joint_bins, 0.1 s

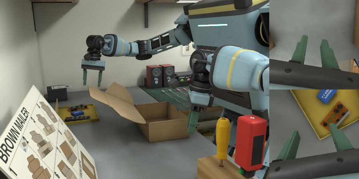R joints 65 57 -39 92 -112 94 -47, 521 -428 965, 16 5 -99, 92 -36 14, 61. L joints 79 52 -81 138 61 -88 56, 334 175 923, 16 -9 -98, -47 -88 0, 27. Torso joints 478. Base. Camera 753 798 1230, -34 -91 -24, -93 36 -3

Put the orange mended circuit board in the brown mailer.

131 123 127 120 124 128 137 141 128 128 128 128 128 128 128 63 128 128 128 128
